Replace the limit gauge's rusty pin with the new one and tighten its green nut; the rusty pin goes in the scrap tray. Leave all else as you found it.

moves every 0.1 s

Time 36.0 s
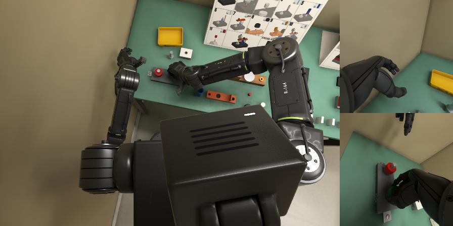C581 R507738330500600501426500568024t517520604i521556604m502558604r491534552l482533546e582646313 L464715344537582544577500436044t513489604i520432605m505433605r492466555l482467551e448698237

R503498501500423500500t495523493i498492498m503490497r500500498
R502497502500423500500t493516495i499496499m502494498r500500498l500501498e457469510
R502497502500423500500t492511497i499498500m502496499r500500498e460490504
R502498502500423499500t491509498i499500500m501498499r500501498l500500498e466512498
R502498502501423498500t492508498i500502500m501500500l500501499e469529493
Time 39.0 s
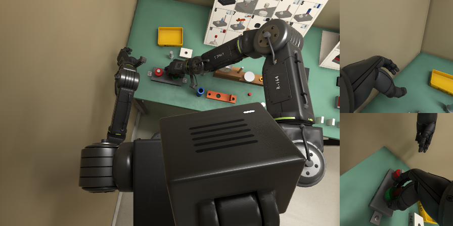C581 R506737330497600500407497537040t512511604i520564606m505564605r492533554l482533550e571633317 L464715344537582544577500436044t513489604i520432605m505433605r492466555l482467551e448698237

R503501500500564498500t501504500e512530494
R504502498499567498500r500500501e518550488
R504502498498568498500t502506500r500500501e509556485
R504501498498569498500t502506500e494552484
R503501499499569499500t502506500e479544485
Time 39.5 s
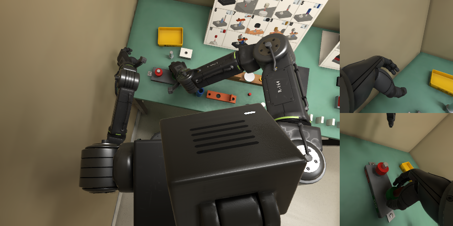C581 R507737331499600500470499595038t513513605i520564606m505564605r492533555l482533550e575648313 L464715344537582544577500436044t513489604i520432605m505433605r492466555l482467551e448698237

R502500498500556499500
R500499498501536499500
hold
hold
Rt500502500
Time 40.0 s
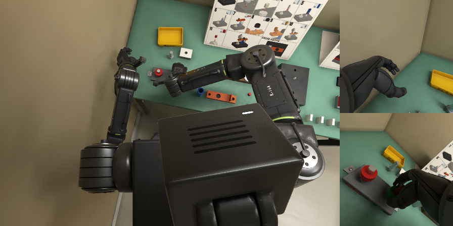C581 R507737330500600500519500598035t514516605i520564606m505564605r492533556l482533550e569656310 L464715344537582544577500436044t513489604i520432605m505433605r492466555l482467551e448698237

R501500499
Rt499503499i500499500
R501500499500499500500t499501500i500495500m500495500
R501500499500498500500t499500500i500494500
R501500499500494500500
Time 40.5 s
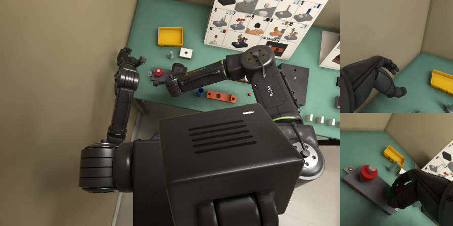C581 R507737330500600501518499598032t513516605i520560606m505561605r492533556l482533550e569656310 L464715344537582544577500436044t513489604i520432605m505433605r492466555l482467551e448698237

R501500499500487500500t500506499i500498499
R501500499499472500500t502524493i499490497m500491497r500501498l501500499
R501499499499454500500t503537485i498483494m500485493r500500497l501500498e536493500
R501499499500438501500t504540482i498480493m500482492
R501498499500429501500t504540481i498480493m499482492r500500498l501500498
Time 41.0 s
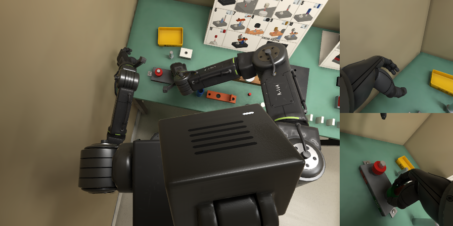C581 R507738330500600499469501595027t514519604i520558605m506559604r492534553l482533548e577654311 L464715344537582544577500436044t513489604i520432605m505433605r492466555l482467551e448698237

R501498499501425501500t503538482i498482494m499483493r500500498l501500498e523464510
R501498499501424501500t502534485i498485495m499486494r500500498
R502498500501423501500t500527491i498488497m501490497r500500498l500500498
R501498500500423501500t499520494i499492498m501493498r500500498l500500498
R501498500500423501500t498515496i499495499m501496499r500500498e456469510
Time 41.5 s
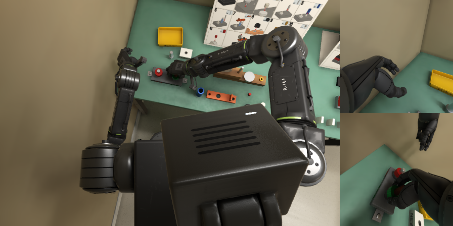C581 R507738330499600501403499522028t514518604i520558605m505559604r492533550l483533545e578639315 L464715344537582544577500436044t513489604i520432605m505433605r492466555l482467551e448698237

R501497501500423500500t498511497i499496499m500497499r500500498l500501498e459489504
R501498500500423499500t498510498i499498500m500499500e465512498
R502499500500423498500t498515497i500497500m500499500r499501499e467530493
R503499501501424497500t498525493i499493498m500495498l500501500e464541489
R503499501501424497500t500535487i499487496m500488495e456546482
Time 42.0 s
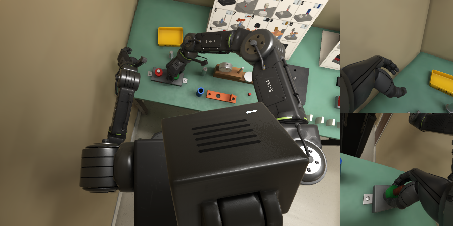C581 R507737330497600500432499427028t515517604i520558605m505559604r491534548l482534544e565642315 L464715344537582544577500436044t513489604i520432605m505433605r492466555l482467551e448698237

R503499501501439497500t499534487r500501499l500501500
R502499500500461498500t499533487i498484495m499485494l500501499
Rt498531489r500501499
R501499500500493499500t499528490i498485496m499485495r500501499
Rt498525492i498487496m500489496
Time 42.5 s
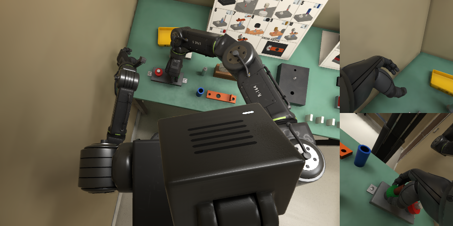C581 R508737330499600500469499405027t513519604i520559605m504560605r492535547l482535543e554651311 L464715344537582544577500436044t513489604i520432605m505433605r492466555l482467551e448698237

R500499500t498519495i499490498m501491498
Rt499514496i499492498m501493498
R499499500501502500500t500507498i499496499m500496499
R500500500501505500500t501500500i499500500m499499500e507504500
R500500500501518500500t501500500i500501500m499500500
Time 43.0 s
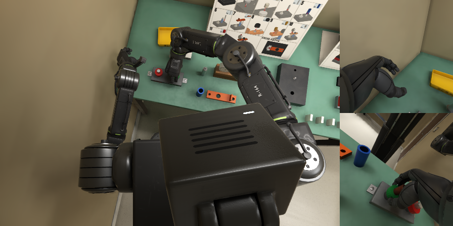C581 R508737330500600500467500406030t513517604i520560605m505561605r492536547l482535543e554651311 L464715344537582544577500436044t513489604i520432605m505433605r492466555l482467551e448698237

R500500499501537500500t500499500i500501500m499501500
R500500499500554500500t500499500i500502500m500502500
R501499499500564501500t500497500i500503500m500503500e563491506
R501498499500568501500t500495500i499504500m500504500r500498502l500499501e560489502
R500497498500569502500t500497500m501502500r500498505l500498504
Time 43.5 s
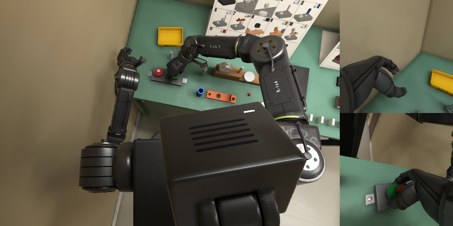C581 R508738331502600501413502452038t512514604i520565605m504565605r492534548l482535543e573648313 L464715344537582544577500436044t513489604i520432605m505433605r492466555l482467551e448698237

R498496498500562503500t500499500i499501500m501500500r500498505l500499503
R498496497499551503500t500501500i500499500l501498503
R498497497499541503500r500500502l501499504
R499498498499534502500r500500502
R500498499500534501500e477474506
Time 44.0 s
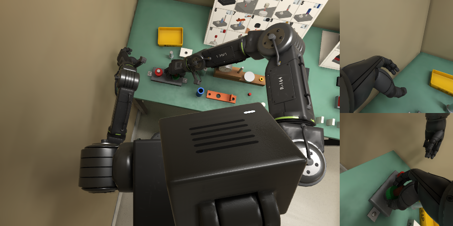C581 R507737330499600499401499514038t512513604i520564605m505565605r492533553l482532549e575636316 L464715344537582544577500436044t513489604i520432605m505433605r492466555l482467551e448698237

R500499500500543501500r500500502e479483504
R502500501501554499500e490497501
R503501500500563498500t501503500e504518497
R504501499500567497500t501504500e516540491
R504502498498568497500t502506500e515554486
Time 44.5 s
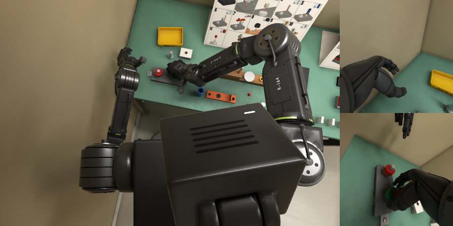C581 R506737331498600501438498578040t512511605i520564605m505565605r492533555l482533550e573637316 L464715344537582544577500436044t513489604i520432605m505433605r492466555l482467551e448698237

R504501498498568498500t502506500e502552485
R504501498499568499500t502506500e487547485
R502500498500564499500e476537487
R501500498500546499500
hold
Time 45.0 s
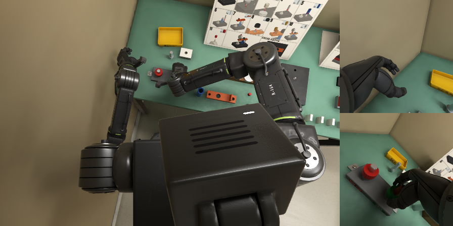C581 R507737330500600500513500599036t513515605i520564605m505565605r492533555l482533550e570654311 L464715344537582544577500436044t513489604i520432605m505433605r492466555l482467551e448698237

Rt500503500
R501500499501504500500
Rt500502499
Rt500501499
R500499500t499501499
Rt499500500
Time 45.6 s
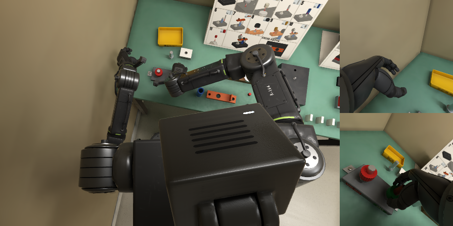C581 R507737330500600500519500598036t513515604i520564605m505565605r492533555l482533550e568655310 L464715344537582544577500436044t513489604i520432605m505433605r492466555l482467551e448698237

hold
R500499500
R500499500
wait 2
R501499499500499500500t500501500i500496500m500497500
R501499499500497500500t500501500i500495500m500495500
R501499499500492500500t500500501i500495500m500495500
R501499499500483500500t500501500i500499500m499500500
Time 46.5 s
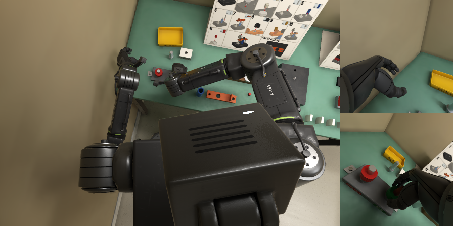C581 R507737331500600500516500599033t513514605i520560605m505560605r492533555l482533550e569655311 L464715344537582544577500436044t513489604i520432605m505433605r492466555l482467551e448698237

R501500498499465500500t501513498i499495499m500496499r500501500e526493502
R502500498499447500500t502526493i499489497m500490496r500500498l500500498e540492500
R502499498500433500500t503537486i498483495m500484494
R502499499501427501500t502538483i498483494m499482492r500500497e532470507
R502499500501424501500t502539482i498482493m499482492l501500498
